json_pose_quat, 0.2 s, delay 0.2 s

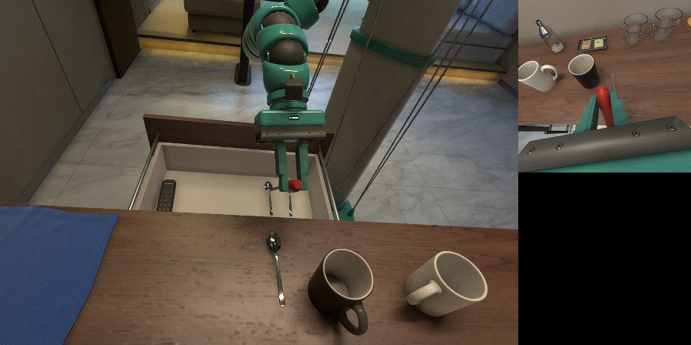R 606 152 378, 44 62 -65, 82 -57 1, 22. Camera 877 277 704, -55 -40 -73, -69 72 12
{"arm": {"position": [0.606, 0.152, 0.378], "rotation": [0.191, -0.806, -0.420, -0.372], "gripper": 0.022}}

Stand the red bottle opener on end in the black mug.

{"arm": {"position": [0.624, 0.237, 0.440], "rotation": [0.244, -0.744, -0.407, -0.469], "gripper": 0.000}}
